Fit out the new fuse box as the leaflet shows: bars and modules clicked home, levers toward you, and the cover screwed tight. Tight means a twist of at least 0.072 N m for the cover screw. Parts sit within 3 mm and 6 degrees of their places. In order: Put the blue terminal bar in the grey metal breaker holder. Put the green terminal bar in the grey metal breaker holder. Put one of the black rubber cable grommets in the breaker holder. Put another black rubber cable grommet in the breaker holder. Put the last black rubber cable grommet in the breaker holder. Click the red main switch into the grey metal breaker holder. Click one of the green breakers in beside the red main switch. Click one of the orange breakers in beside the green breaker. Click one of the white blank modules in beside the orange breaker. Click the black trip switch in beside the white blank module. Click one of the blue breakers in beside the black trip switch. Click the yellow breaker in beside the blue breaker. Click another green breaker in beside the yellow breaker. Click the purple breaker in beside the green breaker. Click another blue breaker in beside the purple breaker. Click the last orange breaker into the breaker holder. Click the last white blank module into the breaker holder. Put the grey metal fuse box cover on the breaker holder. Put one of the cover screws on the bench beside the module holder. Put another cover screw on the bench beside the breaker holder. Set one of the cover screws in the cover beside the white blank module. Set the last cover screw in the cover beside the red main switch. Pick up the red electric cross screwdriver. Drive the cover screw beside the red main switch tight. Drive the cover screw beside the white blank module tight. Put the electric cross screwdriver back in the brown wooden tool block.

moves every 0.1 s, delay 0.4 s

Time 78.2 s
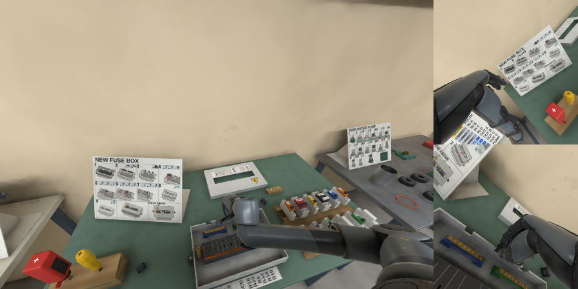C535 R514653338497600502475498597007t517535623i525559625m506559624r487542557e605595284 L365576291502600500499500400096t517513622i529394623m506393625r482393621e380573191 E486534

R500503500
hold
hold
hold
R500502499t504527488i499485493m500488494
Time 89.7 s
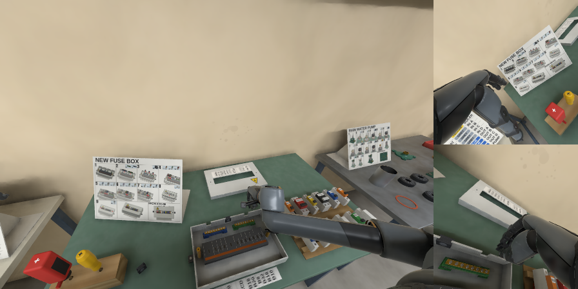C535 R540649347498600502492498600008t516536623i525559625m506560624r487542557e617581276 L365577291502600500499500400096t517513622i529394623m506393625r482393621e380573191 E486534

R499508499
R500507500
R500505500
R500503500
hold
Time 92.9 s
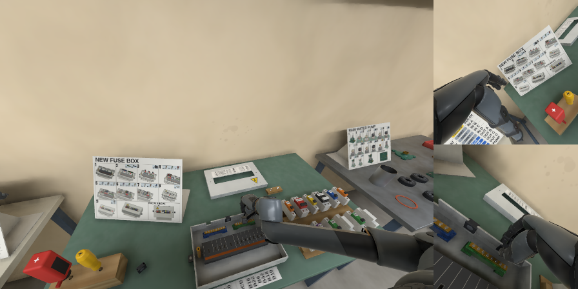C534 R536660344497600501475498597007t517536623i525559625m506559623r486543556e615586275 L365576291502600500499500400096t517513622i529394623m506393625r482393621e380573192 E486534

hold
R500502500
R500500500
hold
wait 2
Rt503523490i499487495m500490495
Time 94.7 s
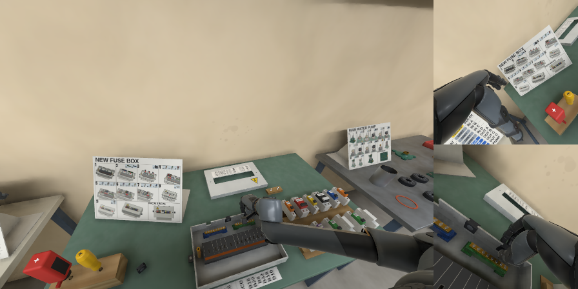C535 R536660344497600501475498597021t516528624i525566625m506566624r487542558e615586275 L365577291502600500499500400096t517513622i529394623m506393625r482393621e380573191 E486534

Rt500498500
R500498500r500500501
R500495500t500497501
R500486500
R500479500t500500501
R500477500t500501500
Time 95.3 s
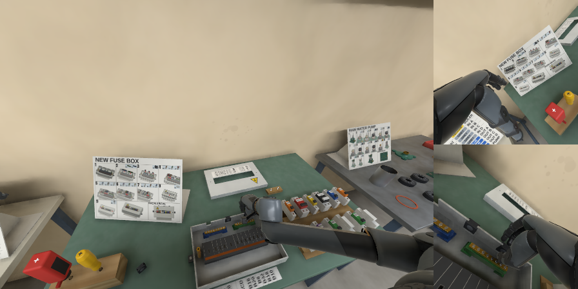C535 R536660344497600501475498597026t517526623i525568625m506568625r487540566e615586275 L365577291502600500499500400096t517513622i529394623m506393625r482393621e380573191 E486534

R500480500
R500488500
hold
hold
hold
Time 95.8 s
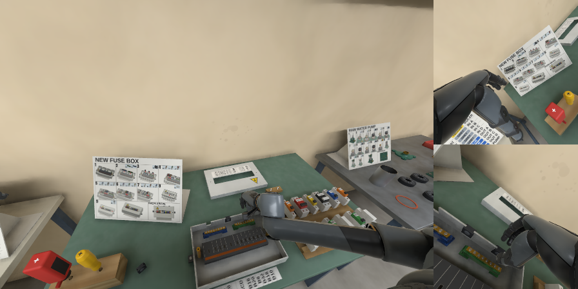C534 R536651344497600501475498597027t517524624i525568625m506568625r487540567e617580276 L365577291502600500499500400096t517513622i529394623m506393625r482393621e380573191 E486534

R495496498t500499500i500502500m500502500
R488491495
R477486490
R467484486500499499500e488514513
R460487482500496499500e484519516
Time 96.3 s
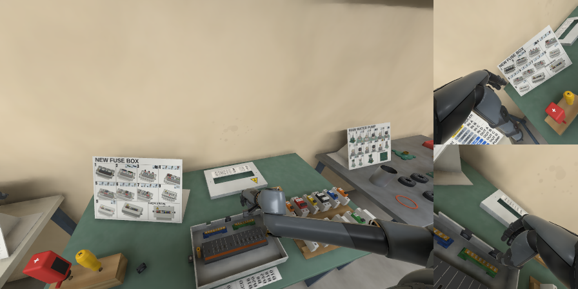C535 R535649344497600501475498597028t517524624i526569625m506569625r487540567e617580276 L365577291502600500499500400096t517513622i529394623m506393625r482393621e380573191 E486534

R457492480500494500500e480524516
R456497478500493500500e477527515
R455498478500492500500
R455500478500491500500
R455501477500491500500
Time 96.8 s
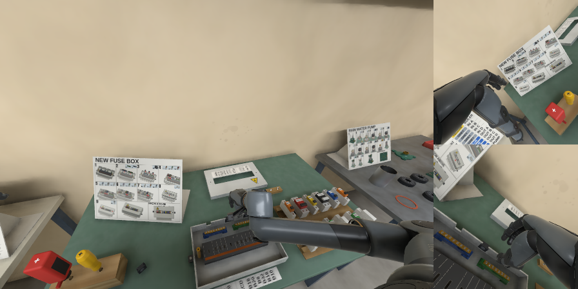C534 R518642336498600501471498596030t517524624i526570625m506570625r487540567e610588283 L365577291502600500499500400096t517513622i529394623m506393625r482393621e381573191 E486534

R455500477500492501500
R455500478500492501500e465517515
R455500478499492500500
R454500477499491500500
R453500476500491500500
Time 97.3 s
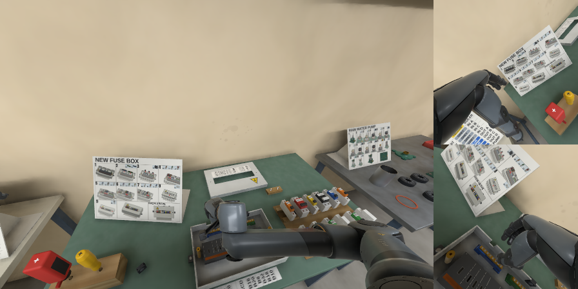C535 R494642324497600501456498590030t517524624i526570625m506570625r487540567e594602290 L365577291502600500499500400096t517513622i529394623m506393625r482393621e380573191 E486534

R453499477500492500500
R454499478500492501500e459507509
R456500478500492501500e460503508
R456500477500492501500
R457501478500492501500
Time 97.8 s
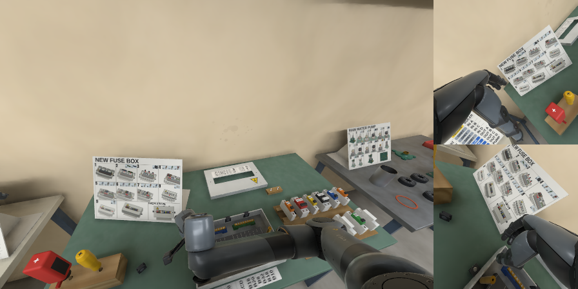C535 R469642312498600500443499582030t517524624i526570625m506570625r487540567e572610296 L365577291502600500499500400096t517513622i529394623m506393625r482393621e380573191 E486534

R463505481500494501500
R470510485499496500500
R476514489
R480517492500499501500
R483518493e485501496
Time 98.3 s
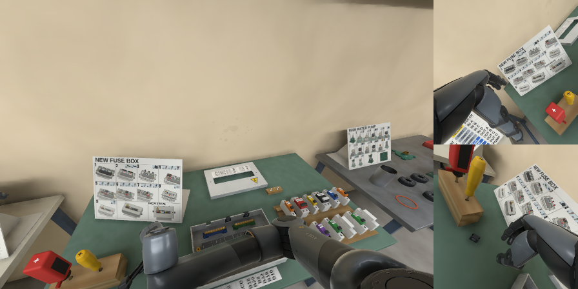C535 R446643300497600500432498574030t517524624i526570625m506570625r487540567e551612298 L365577291502600500499500400096t517513622i529394623m506393625r482393621e381573191 E486534

R484516494
R488512495
R492508497
R496504499
hold
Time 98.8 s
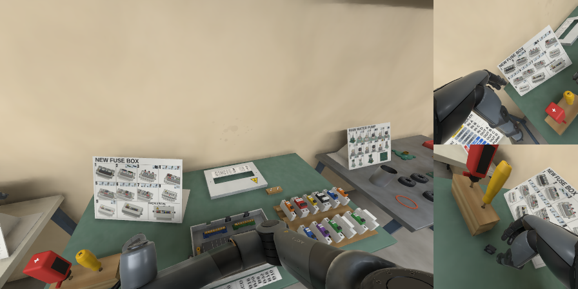C535 R435652296498600499431499572030t517524624i526570625m506570625r487540567e540613295 L365577291502600500499500400096t517513622i529394623m506393625r482393621e380573191 E486534

hold
hold
R501506500
R501512500
R500517500
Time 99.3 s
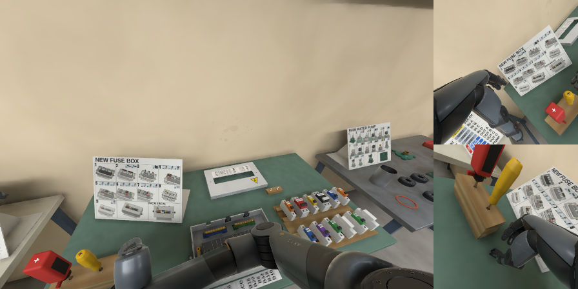C535 R433654295497600499431498572030t517524624i526570625m506570625r487540567e538613294 L365577291502600500499500400096t517513622i529394623m506393625r482393621e380573191 E486534

R500519500
R500517500
R500514500
R500508500
R500503500
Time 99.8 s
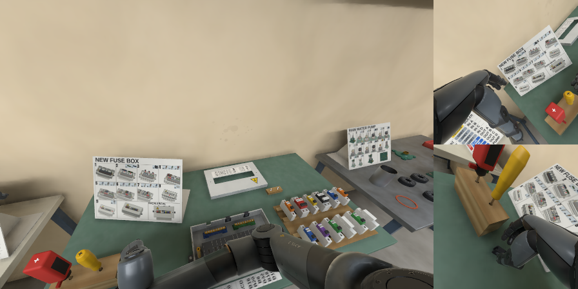C535 R433661295497600499431498572030t517524624i526570625m506570625r487540567e539614293 L365577291502600500499500400096t517513622i529394623m506393625r482393621e380573191 E486534

hold
hold
Rt500505500i500497500m500497500
Rt500507500i499494500m500495500
Rm500495500
Rt500506500i499494500m500494500
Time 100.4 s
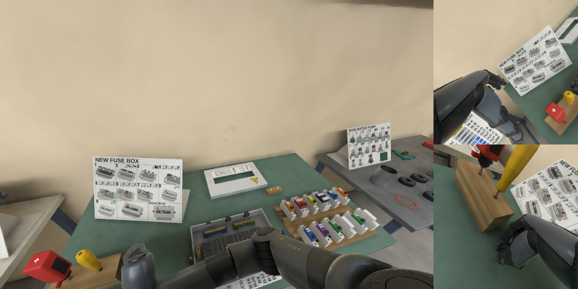C535 R433665295497600499431498572030t517524624i526570625m506570625r487540567e539615292 L365577291502600500499500400096t517513622i529394623m506393625r482393621e380573191 E486534

Rt500505500i499494500m500494500
Rt500505500i499494500m500494500
Rt500506500i499494500m500494500
Rt500502499i500498499m500499499
Rt501510497i500496498m500497498r500500499
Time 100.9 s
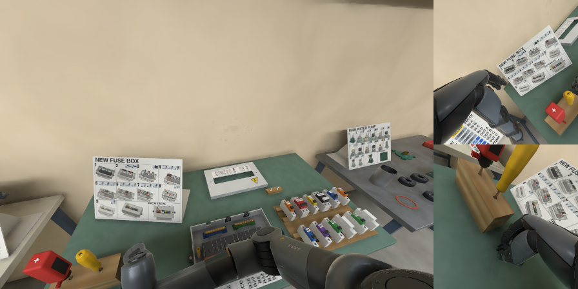C535 R433665295497600499431498572013t517532624i525562625m506563625r487540567e539615292 L365577291502600500499500400096t517513622i529394623m506393625r482393621e380573191 E486534

Rt502517494i499493497m500493496r500500497
Rt502521492i499490497m500491496
Rr500500497
Ri499489496m500490496r500500497
Ri499488496r500500497
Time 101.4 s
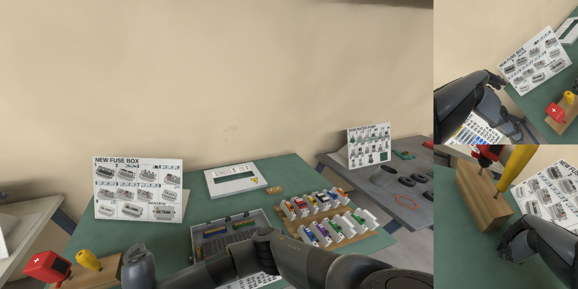C535 R433665295497600499431498572009t517535624i525560625m506560625r487540565e539615292 L365577291502600500499500400096t517513622i529394623m506393625r482393621e381573191 E486534

Rr500500497
R500499500
R500495500i499489496m500491496r500501497
R501489500
R503480502e502494508
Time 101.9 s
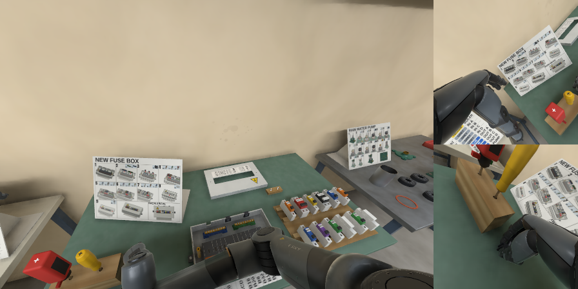C535 R433665295497600499431498572007t517535623i525559625m506559625r487540561e539615292 L365577291502600500499500400096t517513622i529394623m506393625r482393621e381573191 E486534

R506473504r500501499
R513466509
R521464514500501499500
R529472519500505499500
R536483523500509500500e529497507
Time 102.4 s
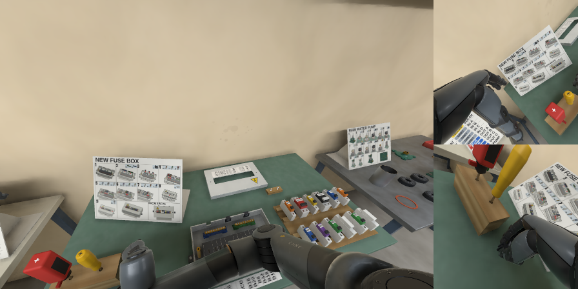C534 R434657296497600499431498572007t517535623i525559625m506559625r487541558e540613294 L365577291502600500499500400096t517513622i529394623m506393625r482393621e381573191 E486534

R541493526500512500500
R544499528500513499500
R544501528500513499500
R544501528500514500500
R544502529500514500500e534496496
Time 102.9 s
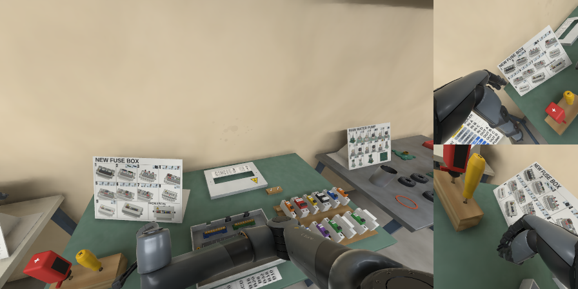C535 R450644306497600500440498580007t517535623i525559625m506559625r487542557e554612298 L365577291502600500499500400096t517513622i529394623m506393625r482393621e381573191 E486534

R544502529500514499500e533493496
R544502528500513499500e531493494
R542502526500512499500e530493492
R537506521500509499500e526494492
R530510515500506500500e522494492
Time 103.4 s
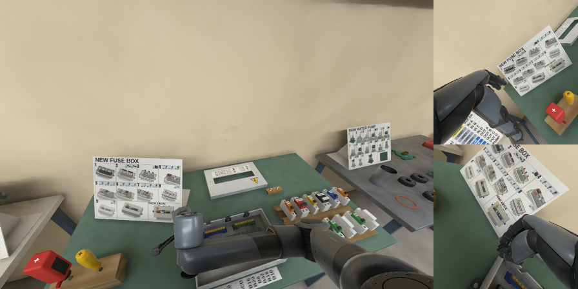C535 R473645322497600500462498592007t517535623i525559625m506559625r487542557e573610295 L365577291502600500499500400096t517513622i529394623m506393625r482393621e380573191 E486534

R521513510
R513514506
R506511503501500499500
R502508501 L500500500
hold
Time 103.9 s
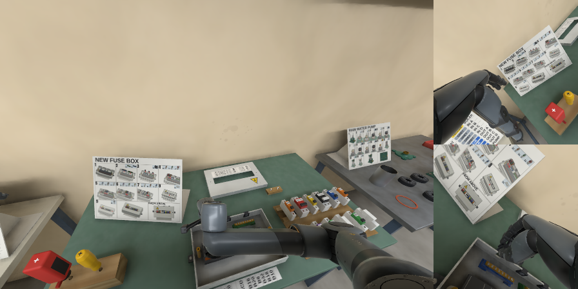C535 R491649332497600500475499597007t517535623i525559625m506559625r487542557e586607291 L365577291502600500499500400096t517513622i529394623m506393625r482393621e380573191 E486534

R500501499
hold
hold
R499500500
R498501501500501501500
